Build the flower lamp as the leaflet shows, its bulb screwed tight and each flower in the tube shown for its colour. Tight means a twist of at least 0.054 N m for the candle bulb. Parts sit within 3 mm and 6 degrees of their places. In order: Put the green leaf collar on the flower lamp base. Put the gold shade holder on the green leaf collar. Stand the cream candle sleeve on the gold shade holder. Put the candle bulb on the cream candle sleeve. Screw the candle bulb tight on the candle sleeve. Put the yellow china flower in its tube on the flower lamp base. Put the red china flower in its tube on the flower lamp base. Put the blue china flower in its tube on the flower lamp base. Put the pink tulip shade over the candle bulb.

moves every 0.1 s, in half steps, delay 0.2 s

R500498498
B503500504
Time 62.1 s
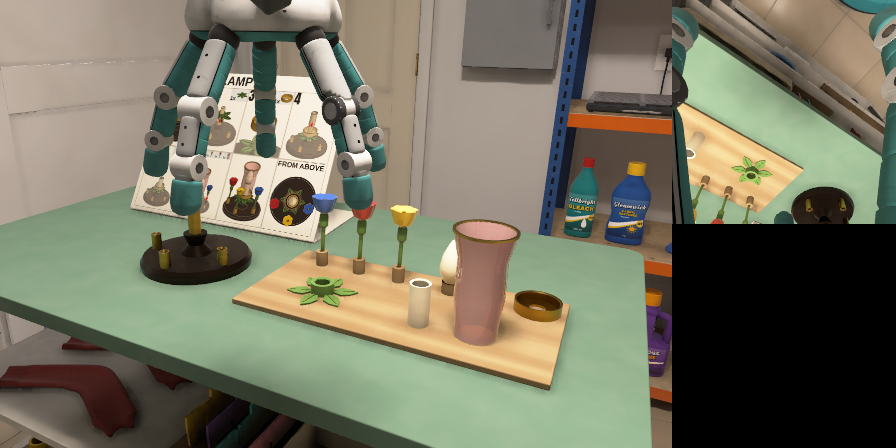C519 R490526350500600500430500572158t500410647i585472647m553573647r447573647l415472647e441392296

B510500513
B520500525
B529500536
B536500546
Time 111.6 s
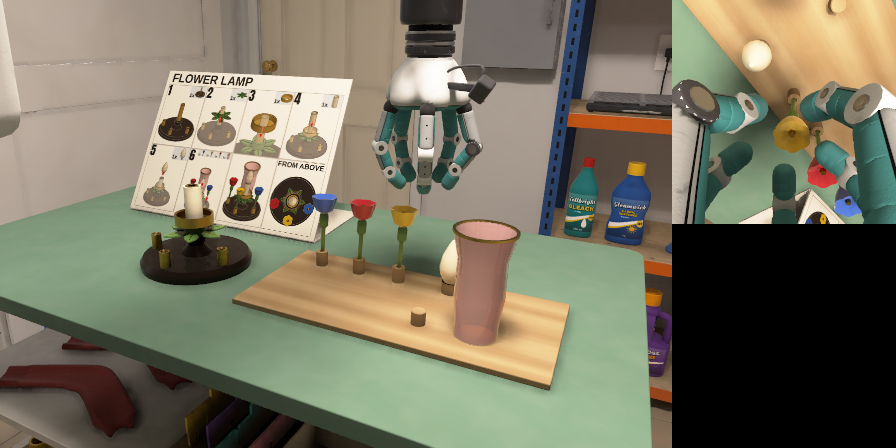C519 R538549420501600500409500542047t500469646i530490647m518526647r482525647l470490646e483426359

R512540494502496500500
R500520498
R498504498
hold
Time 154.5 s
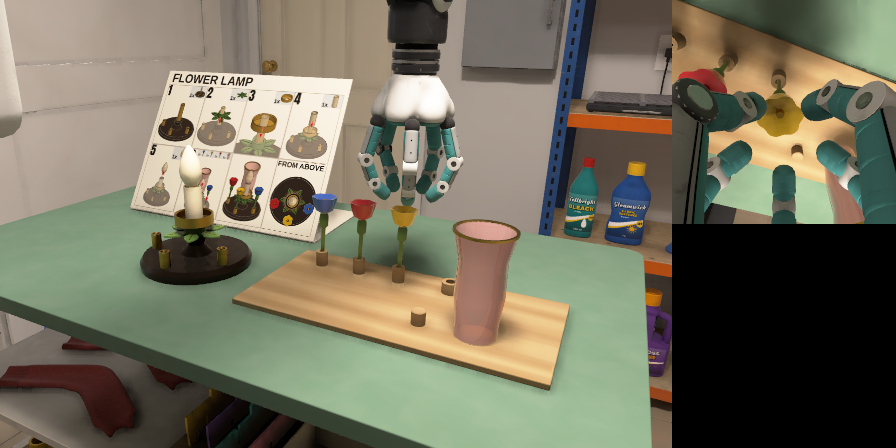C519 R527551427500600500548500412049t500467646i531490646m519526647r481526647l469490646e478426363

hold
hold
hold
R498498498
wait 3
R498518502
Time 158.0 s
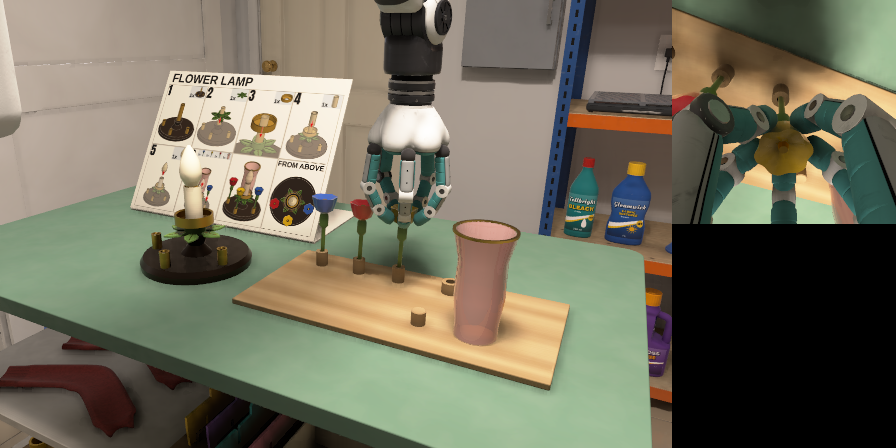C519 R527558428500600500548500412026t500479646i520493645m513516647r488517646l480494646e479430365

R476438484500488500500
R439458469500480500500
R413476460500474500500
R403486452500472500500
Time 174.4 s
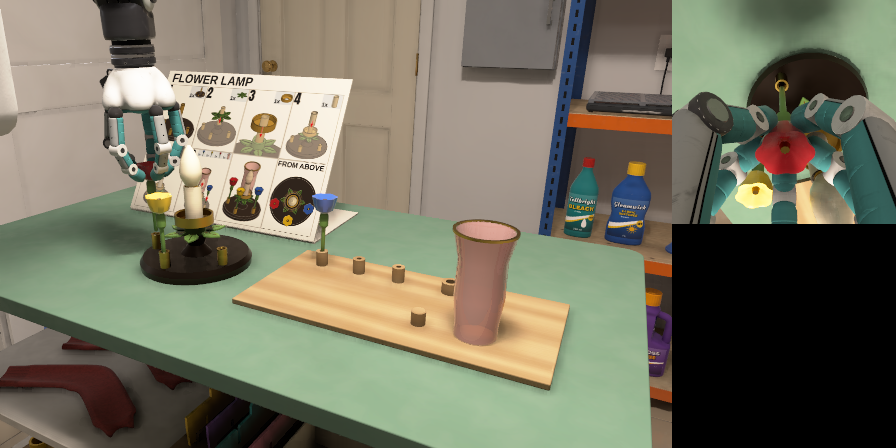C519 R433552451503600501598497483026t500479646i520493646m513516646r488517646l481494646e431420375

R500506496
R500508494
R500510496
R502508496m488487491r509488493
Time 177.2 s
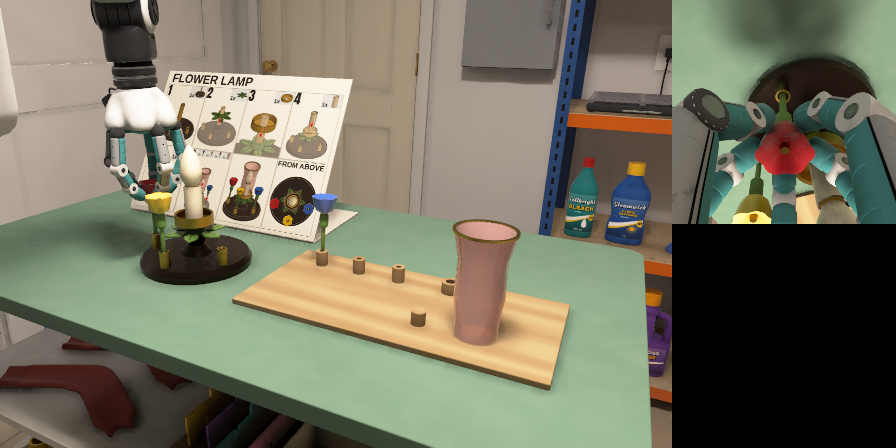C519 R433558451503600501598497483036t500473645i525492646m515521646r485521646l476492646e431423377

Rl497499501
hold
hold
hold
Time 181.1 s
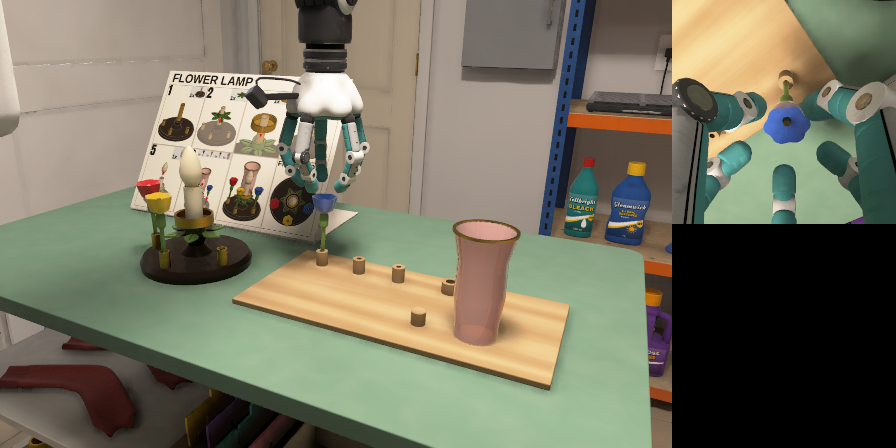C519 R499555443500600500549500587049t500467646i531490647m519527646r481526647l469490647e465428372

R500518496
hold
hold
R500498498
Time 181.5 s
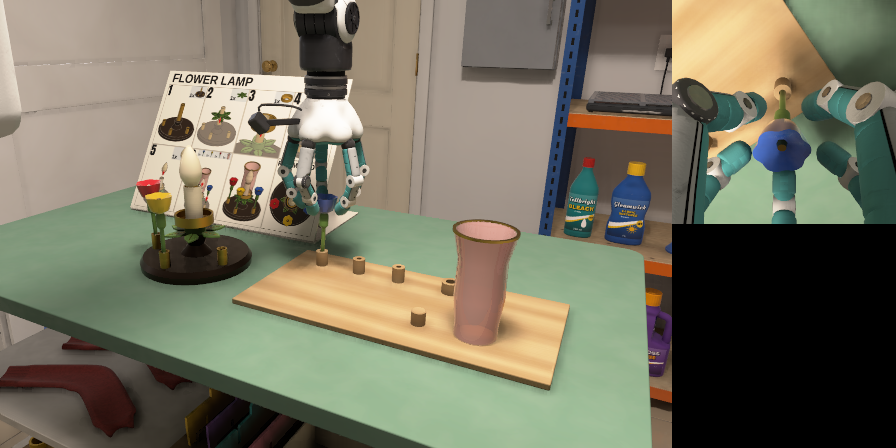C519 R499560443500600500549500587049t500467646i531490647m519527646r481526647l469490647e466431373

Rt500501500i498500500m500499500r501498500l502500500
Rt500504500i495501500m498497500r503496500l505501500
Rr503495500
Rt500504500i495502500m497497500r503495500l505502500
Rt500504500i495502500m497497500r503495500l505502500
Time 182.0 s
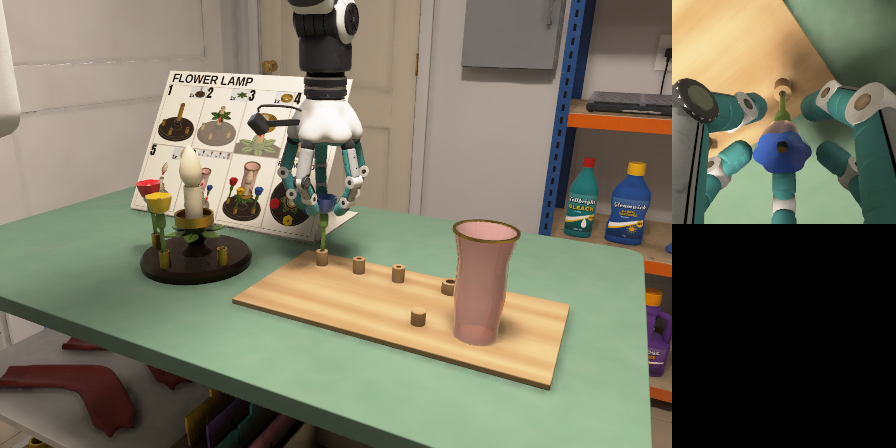C519 R499560443500600500549500587045t500470646i529491647m518525646r483524647l471490647e466431373

Rt500504500i495502500m497497500r503495500l505502500
Rt500504500i495502500m498496500r504495500l505502500
Rt500504501i495502500m498496501r504495500l506502500
Rt500504500i495502499m498496500r504495499l506502499
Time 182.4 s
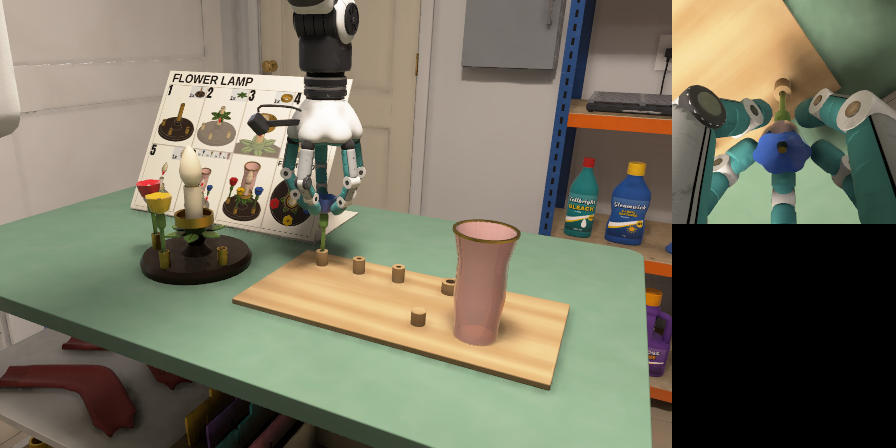C519 R499560443500600500549500587034t500474646i523493647m515522646r486518647l477492647e466431373

Rt500499500i499500499m497496500r501499499l501500499
Rt500499499m496495499
Rt500504499i495501498m498497499r504495498l505501498
Rt500510497i488504495m494493495r508489494l512504495
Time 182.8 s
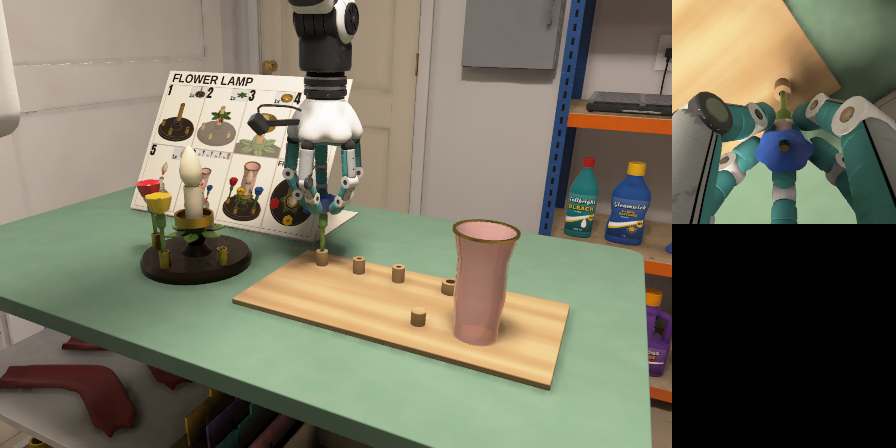C519 R499560443500600500549500587029t500476647i522493647m513518647r488517648l479493647e466431373

Rt500513495i483506492m491489492r511485491l517506492
Rm491488492
Rl516505492
hold
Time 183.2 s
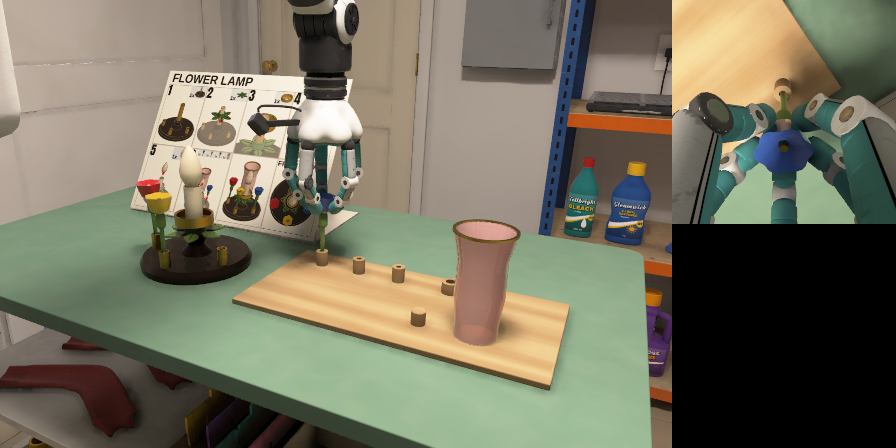C519 R499560443500600500549500587025t500478647i520494647m512517646r489516647l481494647e466431373

R502490498t500511494i483506491m491488492r511485490l516505491
R502478500l517505491
R502462500t500512494m491487492r511484490
R498446498m491487491r511484489
R482442494i482506490
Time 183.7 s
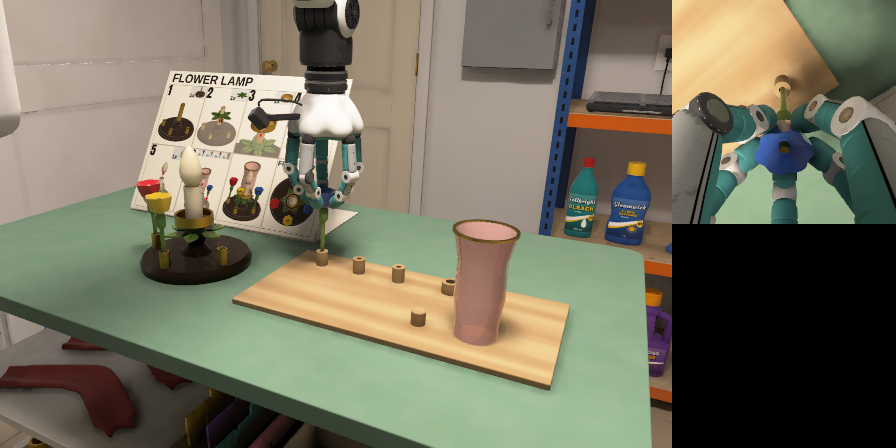C519 R499555443500600500549500587025t500478646i520494647m512517646r489516647l481494647e466428372

R456448489502500500500
R432464485
R414478484500500498500
R406490480500500498500
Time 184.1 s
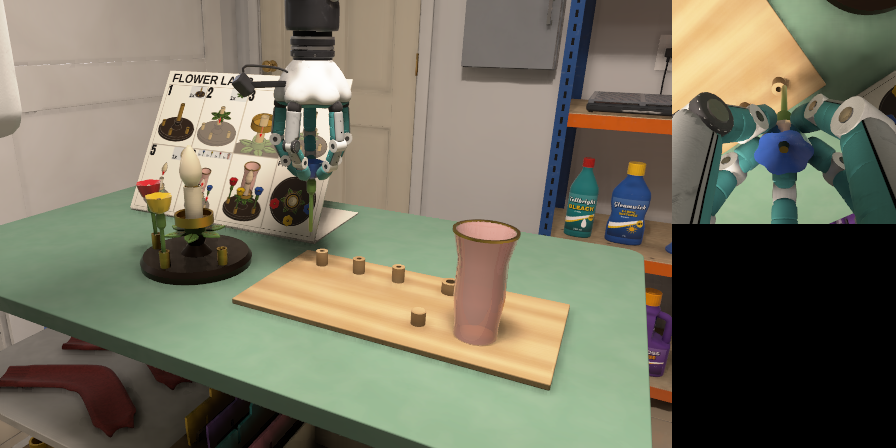C519 R491546442500600501549499587025t500478646i520493647m512516646r489515647l481494647e460418368

R406492480
R412498478
R420508479500500500500
R442520485
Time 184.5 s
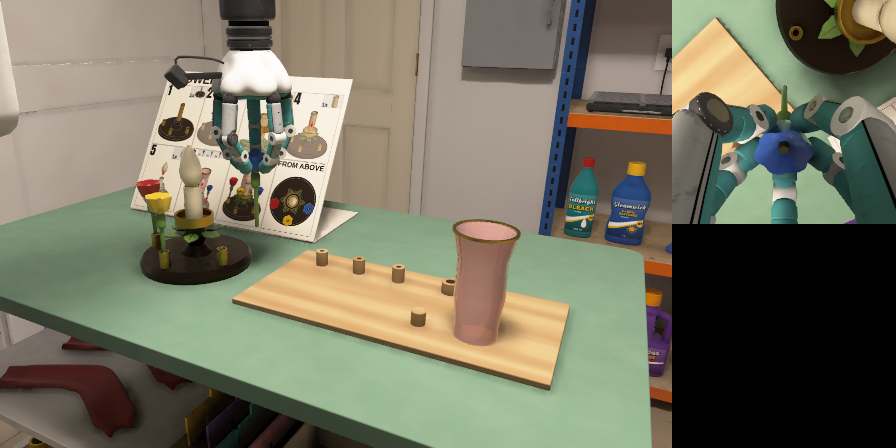C519 R468545437501600501549498587025t500478646i520493647m512516646r489515647l481494647e450411366

R472528492
R494526496
Ri483507491m491488493l518504491
R502500498502500500500
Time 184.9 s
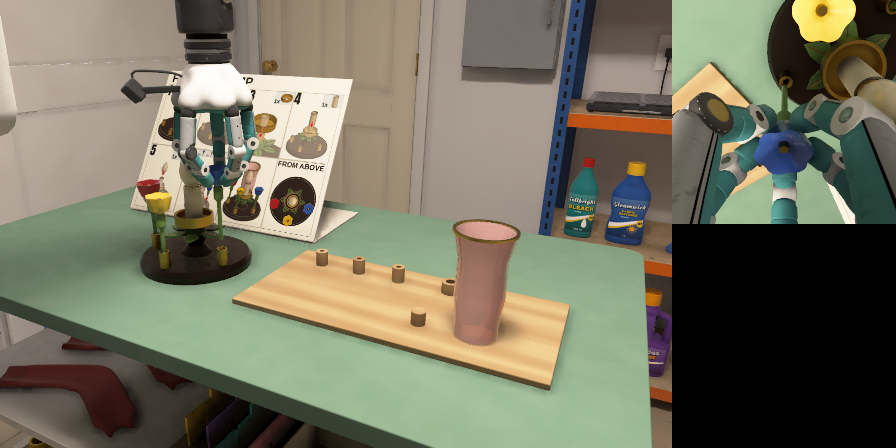C519 R462550436502600501549498587025t500478646i520493647m512516646r489515647l481494647e446412368

hold
hold
hold
R502500498
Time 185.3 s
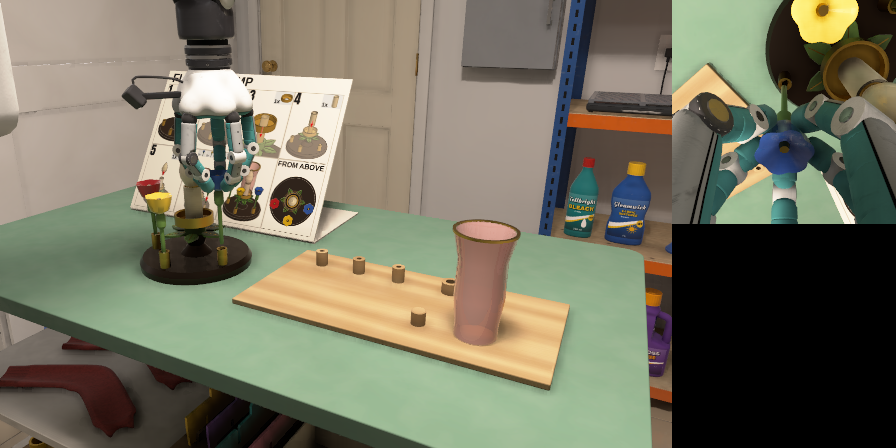C519 R462550436502600502549498587025t500478646i520494647m512517646r489515647l481494647e446412368

R500504500
R500508500
R500510498
R500508496
R500508496
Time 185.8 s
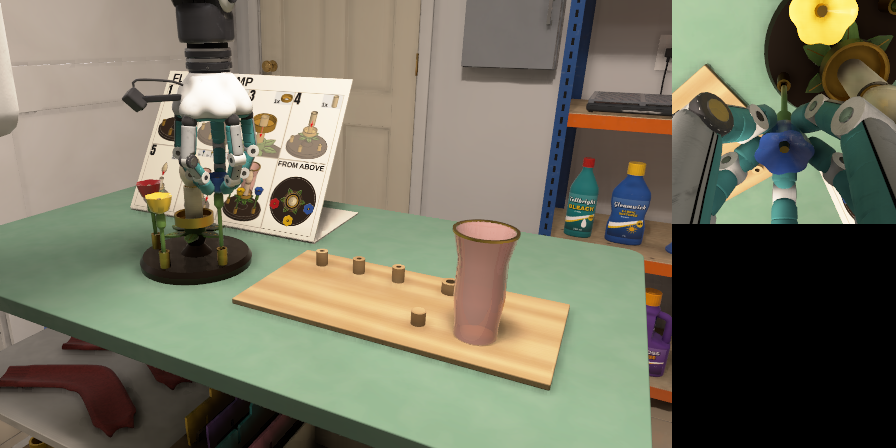C519 R462552436502600502549498587025t500478646i520494647m512517646r489515647l481494647e446413369

R500508496
R502508498i482508490l517505490
R502508498
R502508498
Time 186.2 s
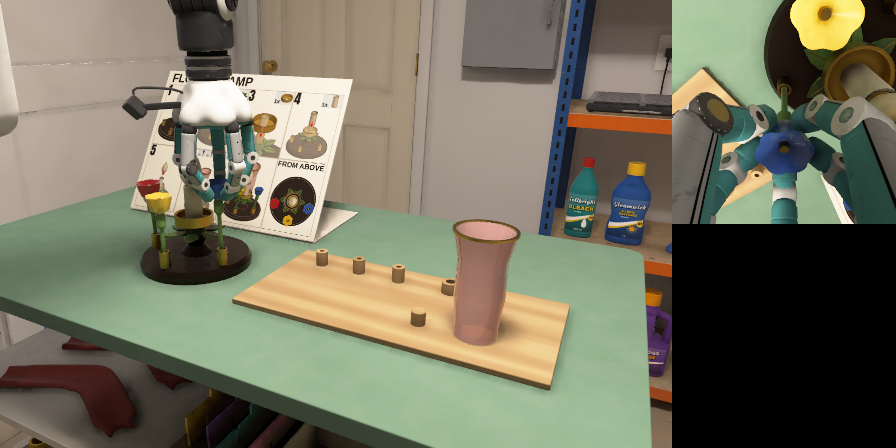C519 R462555436502600502549498587025t500478646i520494647m512517646r489515647l481494647e447415370

R500508498
R500508498
R500510498
R502510498
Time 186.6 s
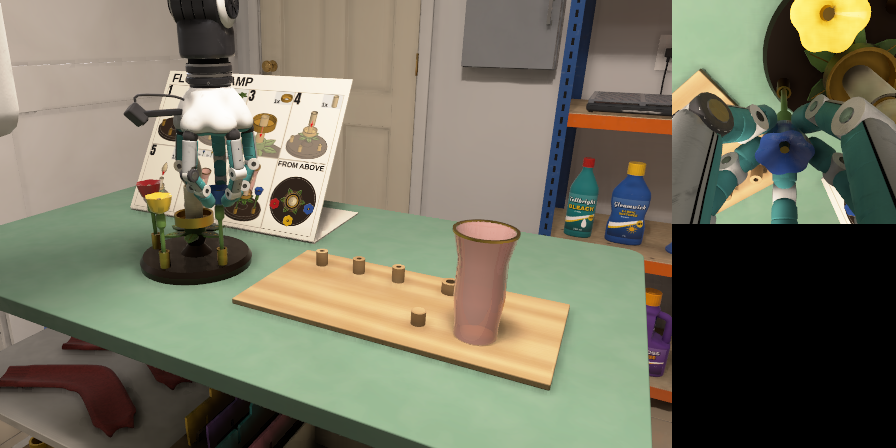C519 R462557436502600502549498587025t500478646i521494647m512517646r489515647l482494646e447416371

R500508498
R500504498
R502498496
hold
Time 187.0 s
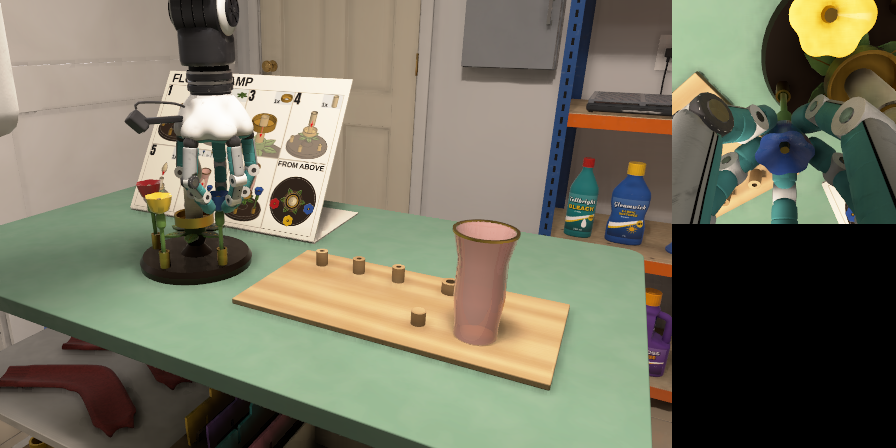C519 R462558436502600502549498587025t500479646i521494647m512517646r489515647l482494646e447417372

Rt501512494i482507490m492488493r512485490
hold
R500498498
hold
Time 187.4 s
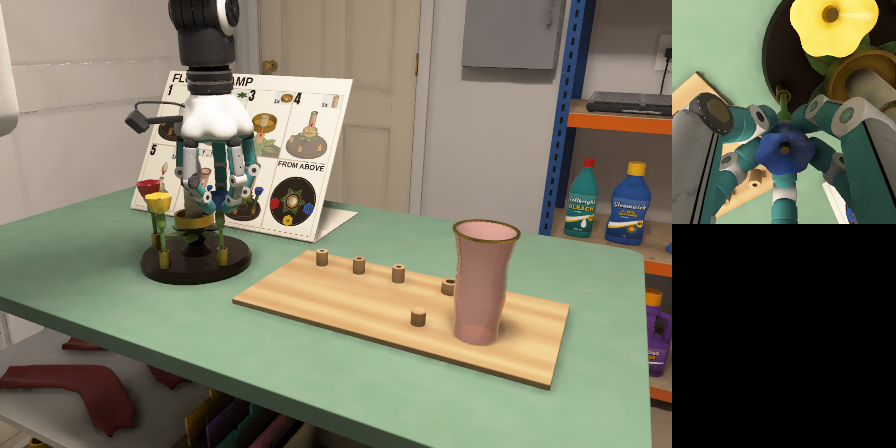C519 R462558436502600502549498587025t500479646i521494647m512517646r490516647l482494646e447417371

Rt500506497i491504496m496494497r506492495l509503496
R500496496t500499500i499500500m500499500r500499500l501500500
Ri501500500m500501500r499500500l499500500
Rr499500500
Rt500500499i500500499m500501499r500500499l500500499
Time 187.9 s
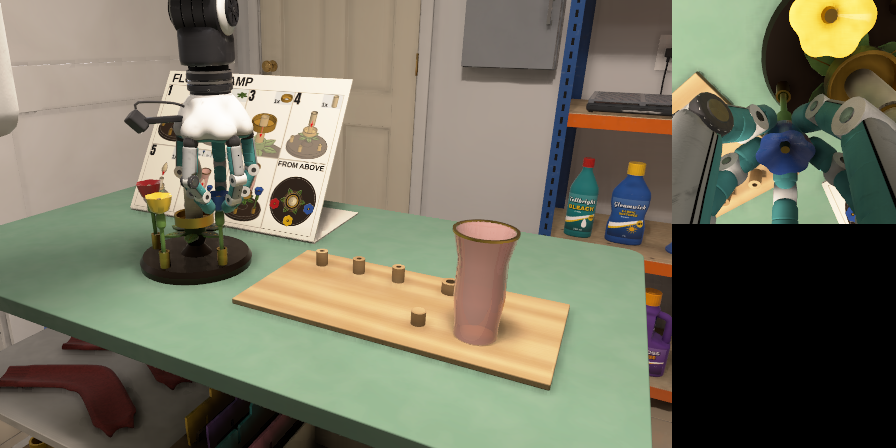C519 R462558436502600502549498587027t500477647i522493647m513518647r489517647l480494647e447417371

Rt500499499i501500499r500501499l499500499
Rt500495499i505499499m503504499r498504499l495498499
Rt500491500i509497500m506507500r493510499l490496500
Rt500491501r492509500l490496501
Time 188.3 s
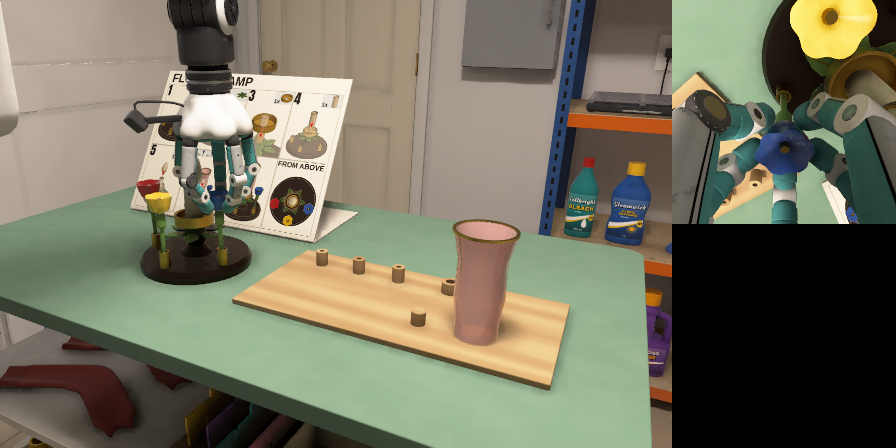C519 R462558436502600502549498587031t500475646i524493646m514519646r488518647l479494646e447417371

Rt500495501r494506500l493497501
Ri502499500
R502498498
hold
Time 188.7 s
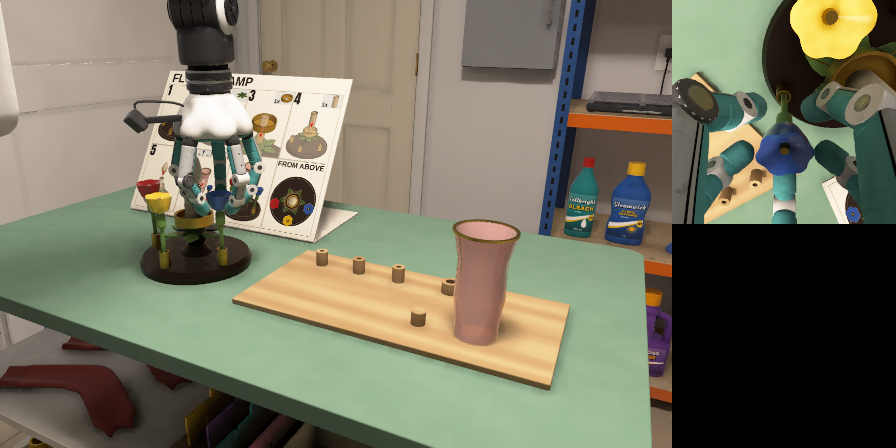C519 R462558436502600502549498587049t500467647i531491647m519526646r481526646l469490647e447417371

hold
hold
hold
hold
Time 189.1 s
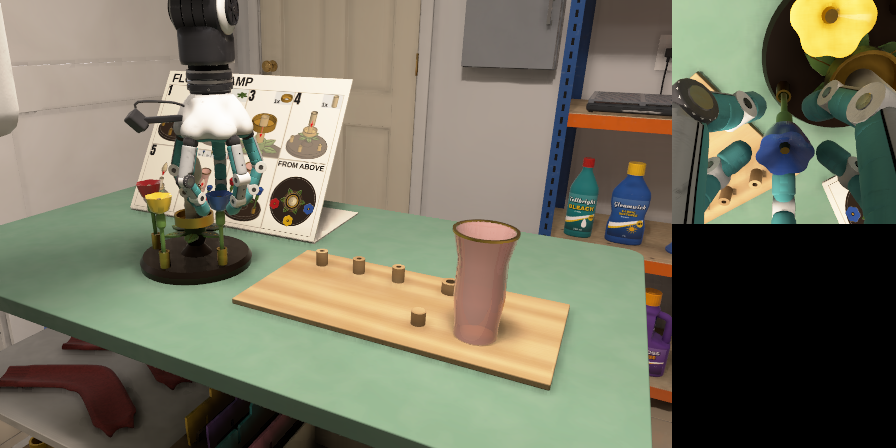C519 R462558436502600502549498587049t500467647i531490647m519526646r481526646l469490647e447417371

R502478496t500497500i503498500m502503500r498503500l497499500
R504458496t500493500i506497500m504506500r496506500l493498500
R516440490t500490500i509497500m506508500r494508500l490497500
R532436481t500489500i511496500m507510500r494509500l489496500
R557454467t500489500i512496500m507510500r493509500l489496500
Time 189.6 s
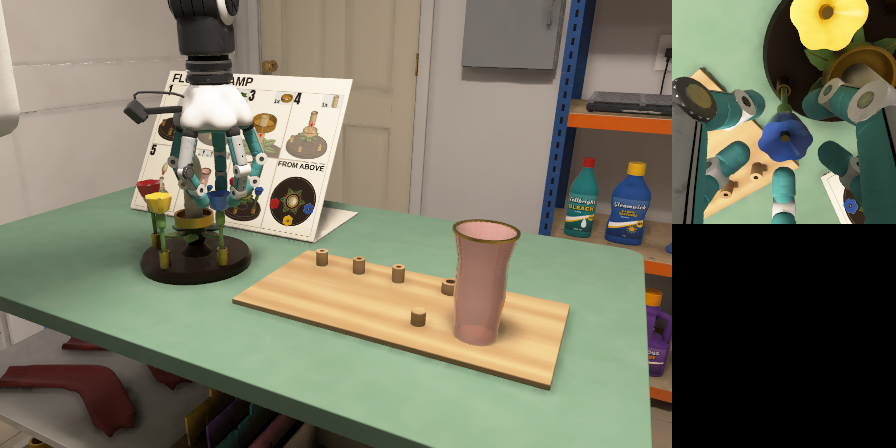C519 R463550436502600502549498587061t500461647i536488647m523531646r477531646l464488647e447412368

R579480453r495507500
R593496448498500502500
R595498448
R591494448
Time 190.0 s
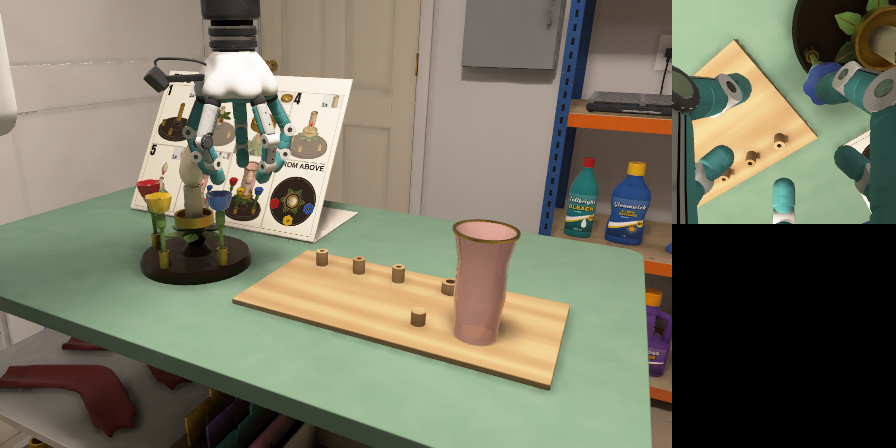C519 R476544428501600502549498587082t500451647i547485647m529539646r471539646l454485647e454407361

R589488448500498500500
R589488446
R589490444
R589492444
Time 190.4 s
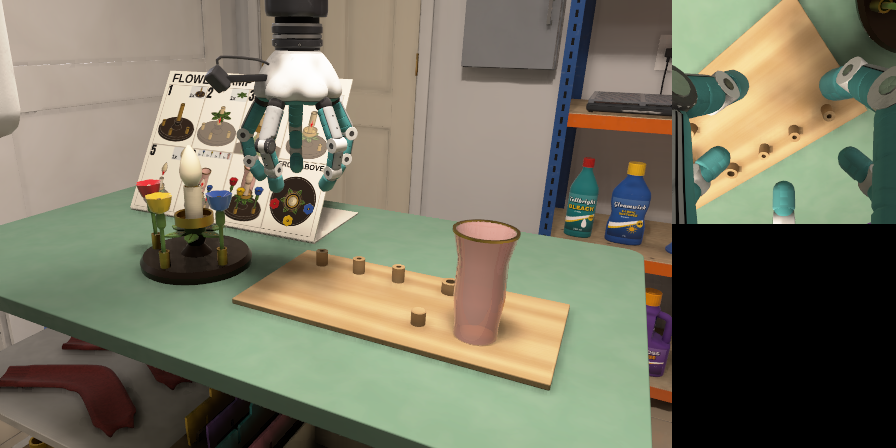C519 R496543418500600501548499588084t500450647i548484647m529540646r471540646l453485647e463406355

R589494446
R589494448498498500500
R589490450
R591488450
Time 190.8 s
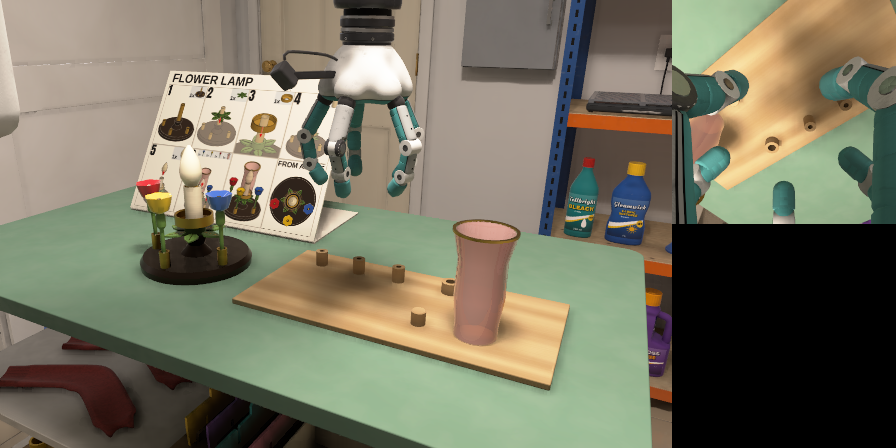C519 R516542406500600501548499588084t500450647i548484647m529540646r471540646l453484647e472406349

R589490448
R581498451
R569508455
R544522471
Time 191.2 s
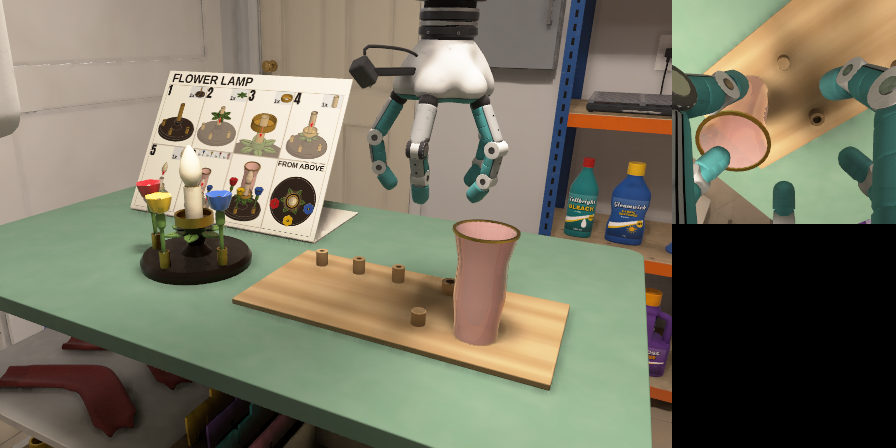C519 R536540395499600501547500588084t500450647i548484647m529540646r471540646l453484647e481409344

R518532488
R504522496
hold
hold
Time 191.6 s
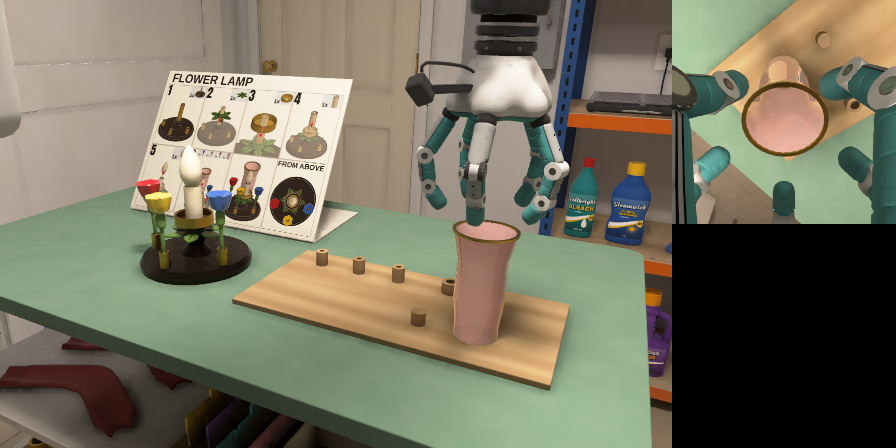C519 R544546390499600501547500588084t500450647i548484647m529540646r471540646l453484647e486413344

hold
hold
hold
R498498500
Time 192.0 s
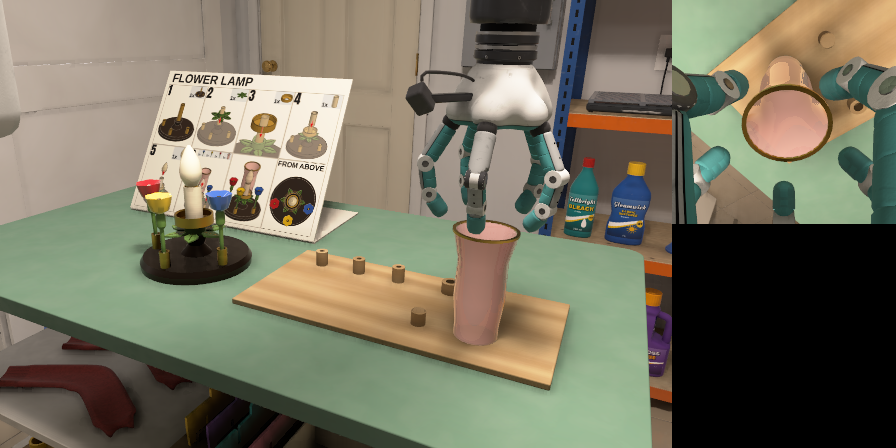C519 R544546390500600501547500588084t500450647i548484647m529540646r471540646l453484647e486413344

R496498500
hold
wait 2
R502512500
R504526500
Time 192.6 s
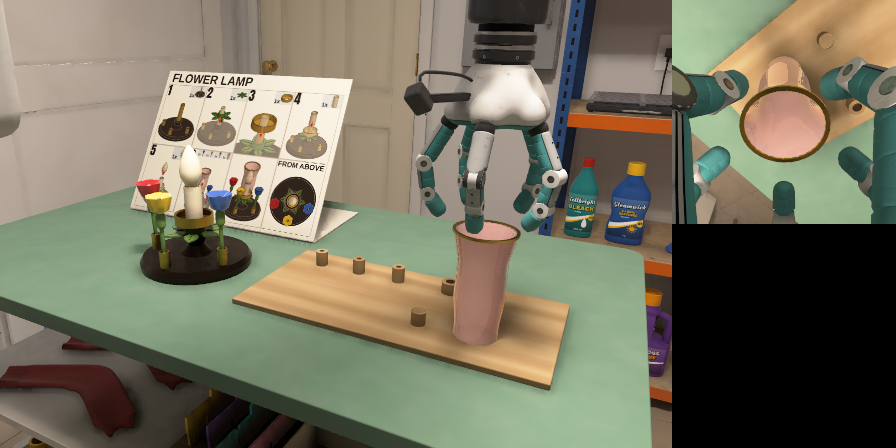C519 R544546391500600501547500588084t500450647i548484647m529540646r471540646l453484647e486413344

R504538500
R502542500
R498538498
R498526498
